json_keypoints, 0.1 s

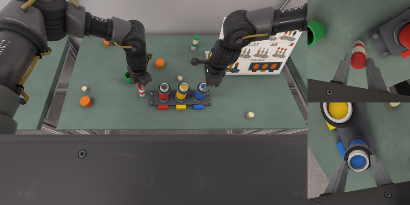R 459 -241 146, 0 0 -100, 100 -8 0, 43. L 485 64 100, 0 0 -100, -70 -71 0, 29. Base. Camera 110 0 712, 41 0 -91, 0 -100 0
{"right": {"points": [459.5, -241.0, 265.9, 427.8, -238.6, 146.0, 490.2, -243.9, 145.8]}, "left": {"points": [484.7, 63.5, 220.3, 467.7, 46.6, 100.2, 501.9, 81.1, 100.4]}, "base": [0.0, 0.0, 0.000]}

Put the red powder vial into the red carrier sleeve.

{"right": {"points": [460.0, -240.7, 270.9, 428.4, -238.2, 151.0, 490.8, -243.5, 150.8]}, "left": {"points": [484.3, 63.4, 226.9, 477.3, 56.4, 106.8, 491.4, 71.1, 106.9]}, "base": [0.1, 0.0, 0.000]}
